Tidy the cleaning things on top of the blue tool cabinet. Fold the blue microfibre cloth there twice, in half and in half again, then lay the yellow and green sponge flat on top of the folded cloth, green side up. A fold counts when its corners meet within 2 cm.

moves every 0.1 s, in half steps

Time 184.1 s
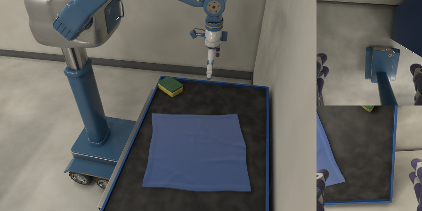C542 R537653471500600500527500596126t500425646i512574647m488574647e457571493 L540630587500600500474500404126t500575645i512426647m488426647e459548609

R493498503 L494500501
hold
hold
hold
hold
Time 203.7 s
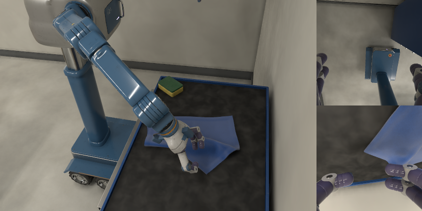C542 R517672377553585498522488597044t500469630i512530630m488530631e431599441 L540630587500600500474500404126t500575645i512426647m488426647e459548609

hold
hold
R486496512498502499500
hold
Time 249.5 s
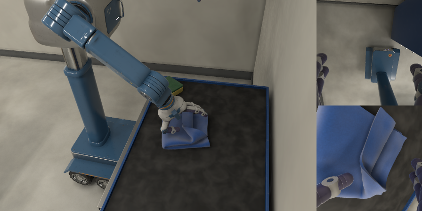C542 R509679418539590519581457539088t500469629i512574647m488574647e419584442 L540630587500600500474500404126t500575645i512426647m488426647e459548609

R492518514498482503500
R499510514499490502500
R511500513
R514496515
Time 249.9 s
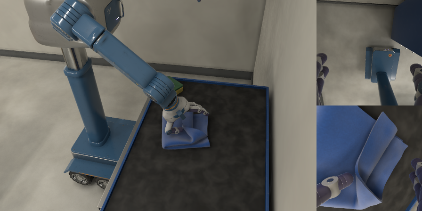C542 R512681421537590521579457545088t500469629i512574647m488574647e424585444 L540630587500600500474500404126t500575645i512426647m488426647e459548609

R514496518
R513498519
R510498520
R508496523
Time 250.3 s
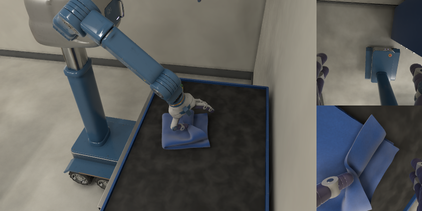C542 R517681425537591521579458545088t500469629i512574647m488574647e429584447 L540630587500600500474500404126t500575645i512426647m488426647e459548609

R505496524
R504496525
R502496524
R498494516
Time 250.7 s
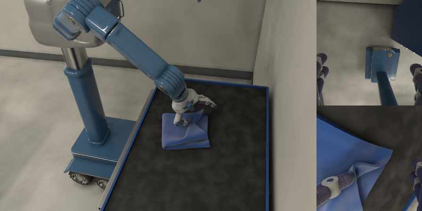C542 R519681430537591521579458545088t500469629i512574647m488574647e432582450 L540630587500600500474500404126t500575645i512426647m488426647e459548609

R494496505
hold
hold
R491496499499500502500
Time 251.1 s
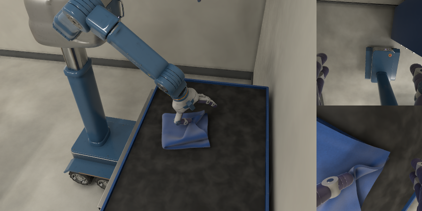C542 R519681431537590521579457545088t500469629i512574647m488574647e432582450 L540630587500600500474500404126t500575645i512426647m488426647e459548609

R494496498
R502496497
R512496497499502502500
R523494499498502503500
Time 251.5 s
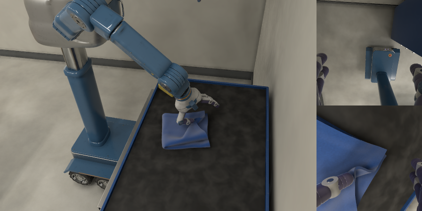C542 R522681431536591521579459545088t500469629i512574647m488574647e435582451 L540630587500600500474500404126t500575645i512426647m488426647e459548609

R527492500
R526488501498500503500
R523480502496500505500
R514472505495502506500
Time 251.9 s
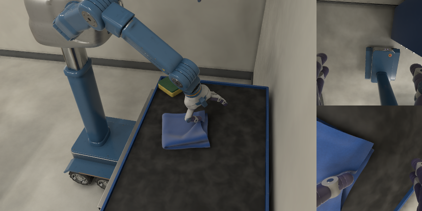C542 R529678431533592519580462546088t500469629i512574647m488574647e442584456 L540630587500600500474500404126t500575645i512426647m488426647e459548609

R505466511495502506500
R496464512496502505500
R492466511496500505500
R491476506
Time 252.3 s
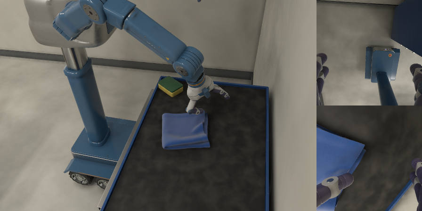C542 R530672433530594517582466547088t500469629i512574647m488574647e443581459 L540630587500600500474500404126t500575645i512426647m488426647e459548609

hold
hold
hold
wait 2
Rt500496505
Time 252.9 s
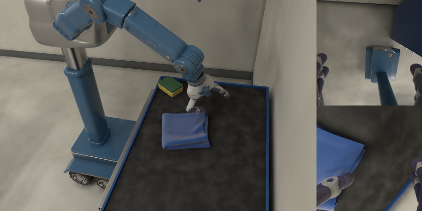C542 R530671433529594517582466547088t500469629i512574647m488574647e443580459 L540630587500600500474500404126t500575645i512426647m488426647e459548609

Rt500484514
Rt500469517
Rt500465511
hold
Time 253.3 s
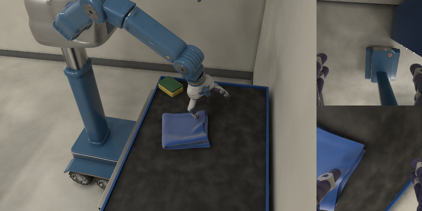C542 R530671433529594517582466547117t500439647i512574647m488574647e443580459 L540630587500600500474500404126t500575645i512426647m488426647e459548609

hold
Rt500494499
Rt500496499
R490496503t500503499i500494500m500494500
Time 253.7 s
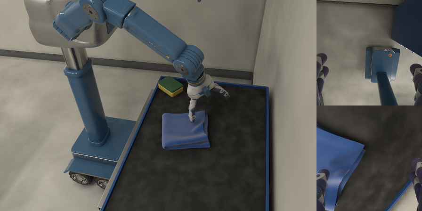C542 R530671433529594517582466547126t500426646i512574647m488574647e443580459 L540630587500600500474500404126t500575645i512426647m488426647e459548609

R477490525495500504500t500511499i500488500m500488500
R461482551493496507500m500489499
R449476567490494510500t500509499i500490499m500490499
R445478576491494513500t500507500i500490500m500489500
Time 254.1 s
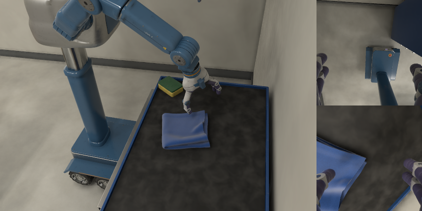C542 R524669442526596514581471550106t500437645i512561647m488560646e439572463 L540630587500600500474500404126t500575645i512426647m488426647e459548609

R443482580491494513500t500506500i500489500m500495500
R444488578492494514500t500506500i500496500m500495500
R443492580491492516500t500507500i500496500m500495500
R443498580491492516500t500498500m500497500
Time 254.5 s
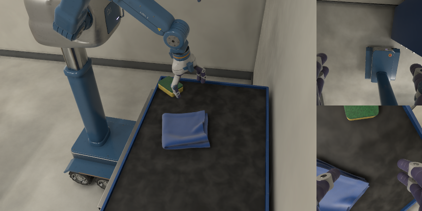C542 R514667459516598508581482556090t500445646i512552647m488553646e435561473 L540630587500600500474500404126t500575645i512426647m488426647e459548609

R443502580492492514500t500506501i500491500m500491500
R444504581492494514500t500503500i500499500m500499500
R448506576493492513500i500499500m500497500
R451508571493492513500i500503499m500502500
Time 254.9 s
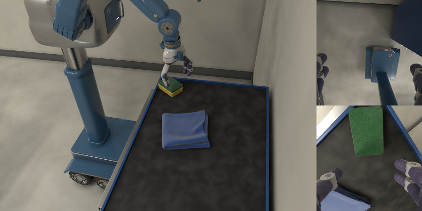C542 R503668475506600502579494561082t500449646i512548647m488548647e435554489 L540630587500600500474500404126t500575645i512426647m488426647e459548609

R458510561496494509500i500502500m500502500
R468508548497496508500
R479506529
hold
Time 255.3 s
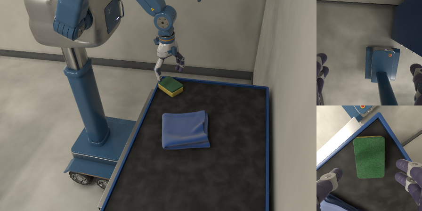C542 R497670485501600498577501563084t500449646i512550647m488550647e437552503 L540630587500600500474500404126t500575645i512426647m488426647e459548609

hold
hold
R499524502
R498550503
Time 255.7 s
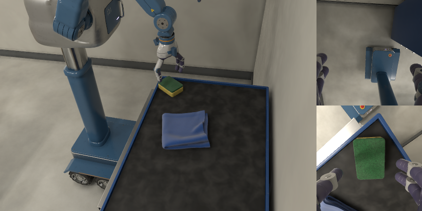C542 R497671484501600499577500563084t500449646i512550647m488550647e438553502 L540630587500600500474500404126t500575645i512426647m488426647e459548609

R498560503
R497554500
R497544500
R496534502500500500500
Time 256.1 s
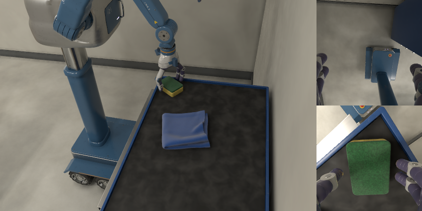C542 R497683484500600500577500563084t500449646i512550647m488550647e445558500 L540630587500600500474500404126t500575645i512426647m488426647e459548609

R496518502
hold
hold
hold
Rt500507500i500495500m500494500
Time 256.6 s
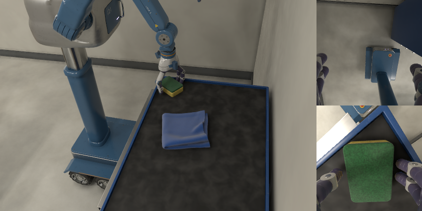C542 R497686485500600499577500563084t500449646i512550647m488550647e447560500 L540630587500600500474500404126t500575645i512426647m488426647e459548609

Rt500513500i500489500m500488500
Ri500489500m500488500
Ri500489500m500488500
Rt500503500i500495500m500495500
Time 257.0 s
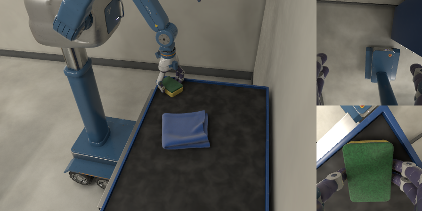C542 R497686484500600499577500563062t500460646i512539647m488539647e447560500 L540630587500600500474500404126t500575645i512426647m488426647e459548609

Rt500504500i500495500m500495500
Ri500495500m500495500
Rt500505500
Rt500505500i500495500
Rt500505499
Rt500503499i500497499
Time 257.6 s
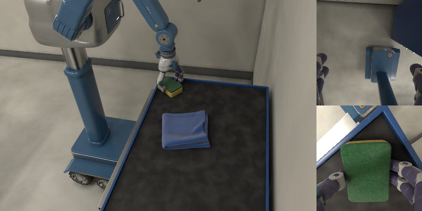C542 R497685484500600499577500563055t500462646i512535647m488535647e447560500 L540630587500600500474500404126t500575645i512426647m488426647e459548609

Rt500507499i500495499m500494499
Rt500510498i500492498m500492498
hold
Rt500510498i500492499m500492499
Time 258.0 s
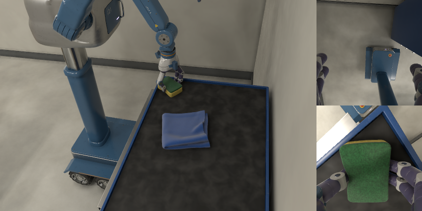C542 R497686484500600499577500563049t500466645i512532646m488532646e447560500 L540630587500600500474500404126t500575645i512426647m488426647e459548609

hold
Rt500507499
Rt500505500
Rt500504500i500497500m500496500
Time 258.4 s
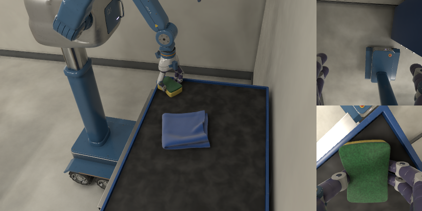C542 R497686484500600499577500563045t500468645i512530646m488530646e447560500 L540630587500600500474500404126t500575645i512426647m488426647e459548609

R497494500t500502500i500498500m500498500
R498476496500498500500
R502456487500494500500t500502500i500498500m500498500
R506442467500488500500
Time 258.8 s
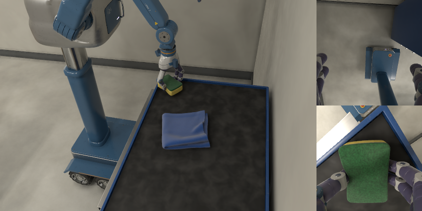C542 R497681483500600499576500565048t500466646i512531647m488531647e444558499 L540630587500600500474500404126t500575645i512426647m488426647e459548609

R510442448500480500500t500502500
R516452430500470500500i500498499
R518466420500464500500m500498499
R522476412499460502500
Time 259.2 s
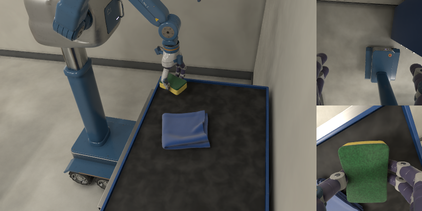C542 R501672470501600501562499578050t500464646i512532647m488532647e437557485 L540630587500600500474500404126t500575645i512426647m488426647e459548609

R520484411497460500500t500504499m500497499
R518490410497458500500t500507499i500495500m500495500
R517496411497460500500t500509498i500493499m500493499
R518502410497460500500t500509498
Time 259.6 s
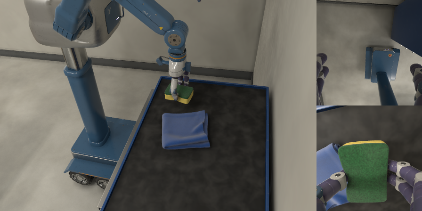C542 R506669452500600501537499593048t500466646i512531647m488531647e436563471 L540630587500600500474500404126t500575645i512426647m488426647e459548609

R519508412497462500500t500507499i500495499
R515512417497464500500t500504499i500496499m500496499
R513512428498470499500t500503500i500497500m500497500
R509512440498474499500t500502500i500498500m500498500
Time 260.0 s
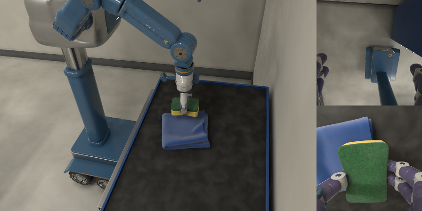C542 R510672436500600501513499599047t500466645i512530647m488530647e439572463 L540630587500600500474500404126t500575645i512426647m488426647e459548609

R504512454497480500500
R499506474497490500500t500503500i500498500
Rm500498499
Rt500503499
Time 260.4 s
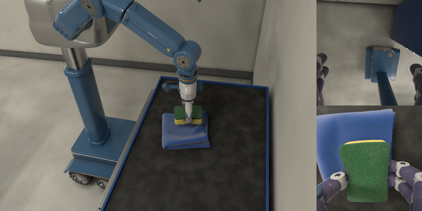C542 R512674429500600501503499600049t500465646i512531647m488531647e442576461 L540630587500600500474500404126t500575645i512426647m488426647e459548609

Ri500498499
R493498500
Rt500505499i500496499m500496499
Rt500509499i500493499m500493499
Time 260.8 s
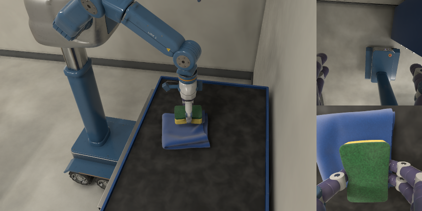C542 R512674429500600500503500600050t500464645i512532647m488532646e442576461 L540630587500600500474500404126t500575645i512426647m488426647e459548609

R492504501t500511499i500491499m500491499
R490514503i500492499m500492499
R492520504t500506499i500495499m500495499
R493522503
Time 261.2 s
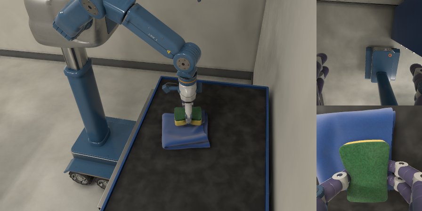C542 R512677430500600500503500600043t500468646i512529647m488529646e443577461 L540630587500600500474500404126t500575645i512426647m488426647e459548609

R494518501t500504499i500497499
R492514501t500503500m500497500
R492508501i500498500m500498500
R492504501t500503500
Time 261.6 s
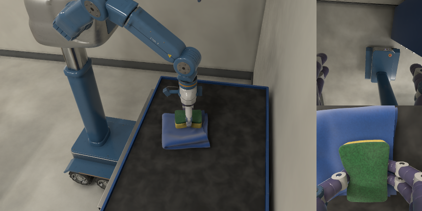C542 R512680430500600500503500600046t500466646i512530647m488530647e444579461 L540630587500600500474500404126t500575645i512426647m488426647e459548609

hold
Rt500503499
Ri500497499
Rt500502500i500499500m500499500
Rt500495500i500507500m500507500
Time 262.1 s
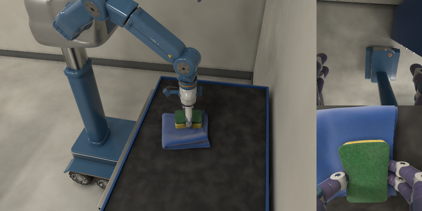C542 R512681431500600500503500600050t500464646i512531647m488531647e444579461 L540630587500600500474500404126t500575645i512426647m488426647e459548609

Rt500488500i500515500m500515500
Rt500487499i500516499m500516499
Rt500489499i500513499m500513499
Rt500495499i500506499
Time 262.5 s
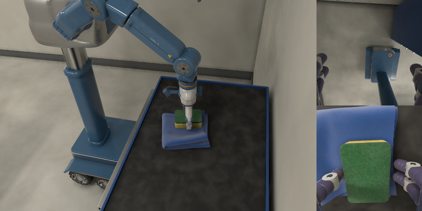C542 R512681431500600500503500600080t500450645i512548647m488548646e444579461 L540630587500600500474500404126t500575645i512426647m488426647e459548609

Rm500503500
hold
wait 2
R493474500
R493452500
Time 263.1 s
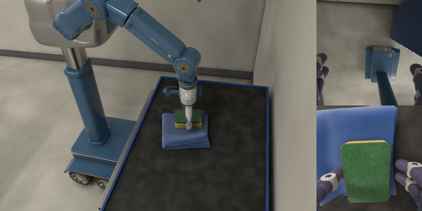C542 R512680431500600500503500600082t500450645i512549646m488549646e443578461 L540630587500600500474500404126t500575645i512426647m488426647e459548609

R493430500
R491422496
R494420484
R498426472
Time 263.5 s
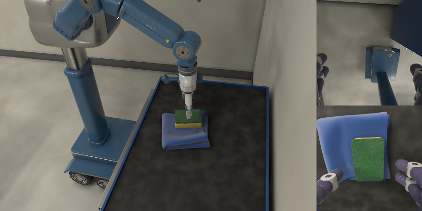C542 R512664429501600500503500600082t500450645i512549646m488549646e439573463 L540630587500600500474500404126t500575645i512426647m488426647e459548609

R502436457
R504444446
R504454444
R499466453
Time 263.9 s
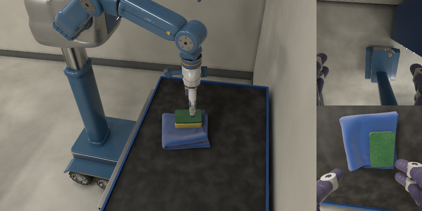C542 R515653419500600501503499600082t500450645i512549646m488549646e441576461 L540630587500600500474500404126t500575645i512426647m488426647e459548609

R493482473500500500500
hold
hold
R488498503499502502500
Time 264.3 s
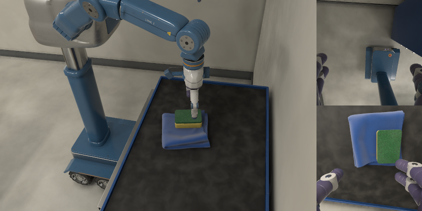C542 R515651415500600501503499600082t500450645i512549646m488549646e443579460 L540630587500600500474500404126t500575645i512426647m488426647e459548609

hold
hold
R486504505
hold
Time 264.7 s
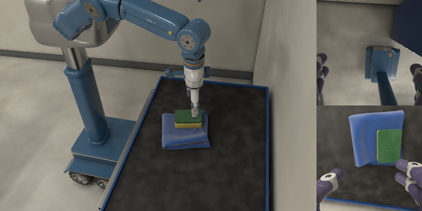C542 R516650415500600500503500600082t500450645i512549646m488549646e443579460 L540630587500600500474500404126t500575645i512426647m488426647e459548609

R485504507
hold
hold
hold
